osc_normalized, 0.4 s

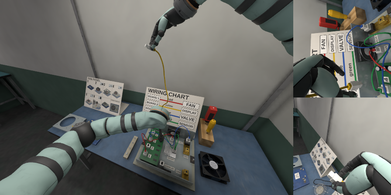R 491 -5 598, -12 47 -87, 97 24 0, 4, tips 14 28 104, 14 50 105, 5 38 53. L 507 -67 208, 44 30 -85, -51 86 4, 25, tips 13 -13 104, 13 -65 105, 5 -37 62. Base. Camera 124 2 642, 82 3 -57, 3 -100 0

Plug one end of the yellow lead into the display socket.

[0.001, 0.005, 0.000, 0.000, 0.000, 0.000, 1.00, 0.000, 0.000, 0.000, 0.000, 0.000, 0.000, 0.000, 0.000, 0.000, 0.068, 0.050, -0.125, -0.026, -0.023, -0.012, 0.59, 0.001, -0.021, 0.000, 0.000, 0.029, 0.000, 0.000, 0.000, 0.000, 0.000, 0.000, 0.000]
